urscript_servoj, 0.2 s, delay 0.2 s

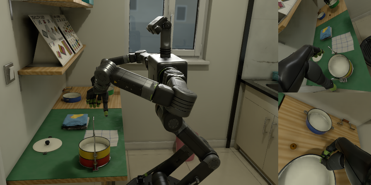R joints 78 88 -88 81 82 -53 25, 417 -612 105, -16 13 -98, 87 -45 -20, 0, tips 16 41 124, 21 52 126, 6 53 125, -12 45 121, -28 49 109. L joints 99 82 -79 107 121 -79 -43, 382 333 295, 0 0 -100, -35 94 0, 96, tips 15 12 123, 21 -106 124, 4 -106 125, -13 -107 122, -28 -104 102. Torso joints 274. Base. Camera 378 1332 700, -15 -94 -31, -99 15 3
servoj([1.3692, 1.5273, -1.5401, 1.4173, 1.4386, -0.9191, 0.4451]) # right
rq_move(255) # right
set_thumb([0.016, 0.041, 0.124]) # right
set_index([0.021, 0.052, 0.126]) # right
set_middle([0.006, 0.053, 0.125]) # right
set_ring([-0.012, 0.045, 0.121]) # right
set_little([-0.028, 0.049, 0.109]) # right
servoj([1.7300, 1.4297, -1.3712, 1.8594, 2.1191, -1.3806, -0.7489]) # left
rq_move(0) # left
set_thumb([0.015, 0.012, 0.123]) # left
set_index([0.021, -0.106, 0.124]) # left
set_middle([0.004, -0.106, 0.125]) # left
set_ring([-0.013, -0.107, 0.122]) # left
set_little([-0.028, -0.104, 0.102]) # left
set_torso([0.274])
set_base([0.000, 0.000, 0.0000])

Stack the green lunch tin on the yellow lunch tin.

servoj([1.4041, 1.5270, -1.4980, 1.4929, 1.3928, -1.0132, 0.5100]) # right
set_thumb([0.021, 0.082, 0.098]) # right
set_index([0.019, 0.027, 0.113]) # right
set_middle([0.005, 0.040, 0.118]) # right
set_ring([-0.012, 0.044, 0.120]) # right
set_little([-0.027, 0.049, 0.109]) # right
set_base([0.000, 0.000, 0.0001])
